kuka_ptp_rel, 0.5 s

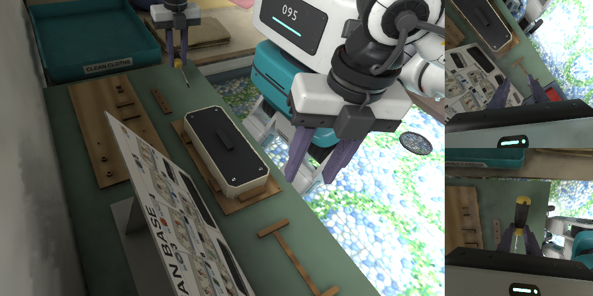R joints 98 70 -87 137 -81 94 -12, 306 -258 80, 0 1 -100, -98 20 1, 27. L joints 133 65 -106 108 115 -107 -80, 377 328 230, 0 0 -100, -83 56 0, 50. Torso joints 278. Base. Camera 672 467 583, -42 -52 -74, -83 55 9

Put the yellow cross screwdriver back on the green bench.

R: PTP_REL {A1 -7.22, A2 1.24, A3 -3.86, A4 0.98, A5 -9.59, A6 -5.61, A7 -10.86}
R: GRIP(0.3)
